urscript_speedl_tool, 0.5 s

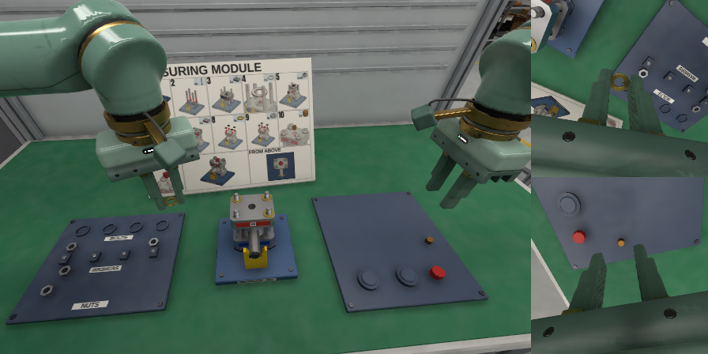R 294 290 285, 0 100 0, -8 0 100, 30. L -151 279 264, -1 100 0, -90 -1 -44, 19. Base. Camera 431, 0 67 75, 100 0 0

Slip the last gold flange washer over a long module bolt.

speedl(in_tool([0.000, 0.000, 0.000, 0.00, 0.00, 0.00]), a=5) # right
rq_move(186) # right
speedl(in_tool([0.060, -0.147, 0.003, 0.00, -0.01, -0.24]), a=5) # left
rq_move(225) # left
set_base([0.000, 0.000, 0.000])
